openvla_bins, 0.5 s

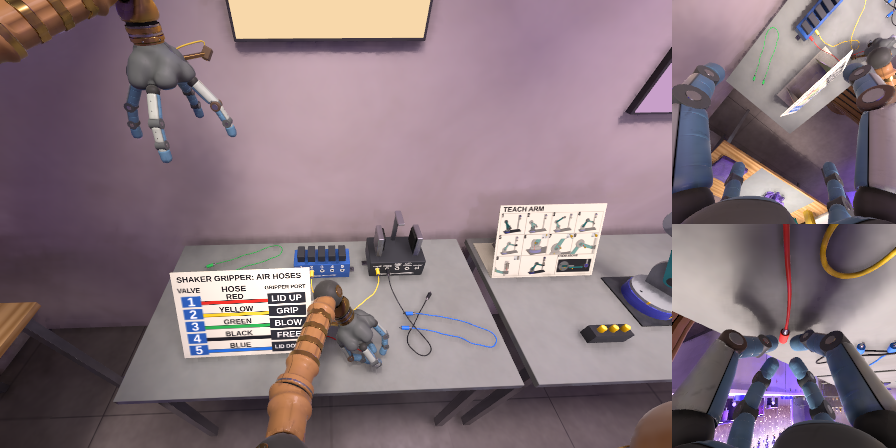R 124 416 896, 52 77 37, 84 -55 -3, 29, tips 0 -25 179, 25 0 179, 0 24 178, -24 0 179. L -360 -220 667, 0 72 69, 100 -2 3, 195, tips 0 110 179, 110 0 179, 0 -110 179, -110 0 179. Base. Camera 963, 0 -72 -70

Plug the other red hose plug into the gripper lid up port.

130 133 133 126 135 133 39 128 128 128 128 128 128 128 128 128 128 128 128 128 128 128 128 128 128 255 128 128 128 128 128 128 128 128 128 128 128 128 128 128 128
